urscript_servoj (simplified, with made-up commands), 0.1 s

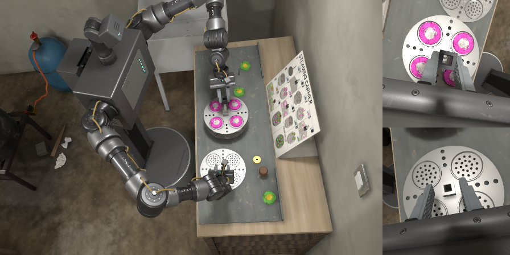R joints 85 41 -111 83 -40 37 -141, 544 -202 67, -15 69 -71, 98 21 0, 43. L joints 114 27 -113 117 -44 5 -68, 502 66 224, 15 -43 -89, -94 -33 0, 25. Torso joints 730. Camera 744 -729 1506, -24 43 -87, 96 26 -14
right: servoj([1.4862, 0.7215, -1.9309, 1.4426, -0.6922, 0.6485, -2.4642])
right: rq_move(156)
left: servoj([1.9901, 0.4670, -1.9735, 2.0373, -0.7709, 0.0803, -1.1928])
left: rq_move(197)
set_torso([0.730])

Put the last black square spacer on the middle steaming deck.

left: servoj([1.9815, 0.4564, -1.9724, 2.0103, -0.7629, 0.1105, -1.2512])
left: rq_move(219)
